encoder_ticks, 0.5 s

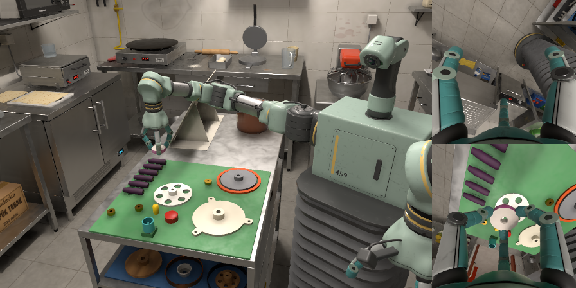R joints 94 97 -75 87 -145 139 1, 286 -661 179, 1 0 -100, -43 90 -1, 44, tips 0 -29 146, 26 15 145, -26 15 146. L joints 120 40 -96 91 -113 129 -85, 490 235 304, 0 0 -100, 0 -100 0, 142, tips 0 82 147, 71 -41 147, -71 -41 147. Torso joints 375. Base. Camera 951 290 779, -63 -62 -46, -69 72 -3
3115,3147,1200,3036,397,3632,2057,44,0,-29,146,26,15,145,-26,15,146,3416,2508,956,3082,759,3520,1085,142,0,82,147,71,-41,147,-71,-41,147,375,0,0,2048

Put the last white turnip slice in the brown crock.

2988,3389,1299,3202,529,3589,2045,29,0,-10,138,2,3,134,-2,1,134,3417,2507,954,3080,760,3518,1084,142,0,82,147,71,-41,147,-71,-41,147,375,0,0,2048
